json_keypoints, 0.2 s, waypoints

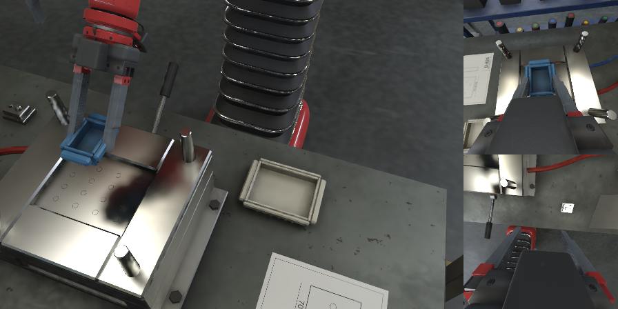R 662 -265 298, 0 0 -100, 0 -100 0, 80. L 821 -44 241, 71 1 -70, 0 -100 0, 44. Camera 1066 252 670, -55 -18 -82, -33 94 1
{"right": {"points": [662.5, -264.9, 418.1, 662.3, -214.6, 298.2, 662.2, -314.6, 297.9]}, "left": {"points": [736.2, -44.3, 325.6, 821.5, -75.7, 240.9, 821.2, -11.5, 241.1]}}

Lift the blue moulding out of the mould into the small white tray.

{"right": {"points": [662.4, -264.5, 418.0, 662.4, -214.4, 298.1, 662.2, -314.4, 298.0]}, "left": {"points": [723.9, -39.1, 342.2, 808.8, -67.7, 257.2, 808.5, -9.6, 257.3]}}
